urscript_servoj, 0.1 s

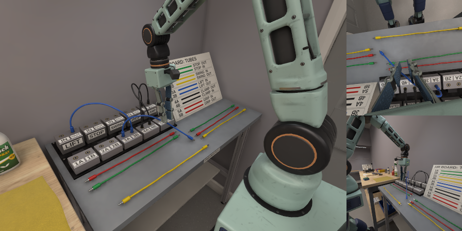R joints 3 21 -4 107 0 62 -9, 433 -58 153, -18 -1 -98, -3 100 0, 20. Torso joints 369. Base. Camera 42 395 518, 53 -67 -52, -77 -64 4
servoj([0.0554, 0.3675, -0.0783, 1.8712, -0.0064, 1.0835, -0.1553])
rq_move(218)
set_torso([0.369])
set_base([0.000, 0.000, 0.0000])

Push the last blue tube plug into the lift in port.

servoj([0.0870, 0.4270, -0.0653, 1.8625, -0.1102, 1.1132, -0.3682])
rq_move(219)
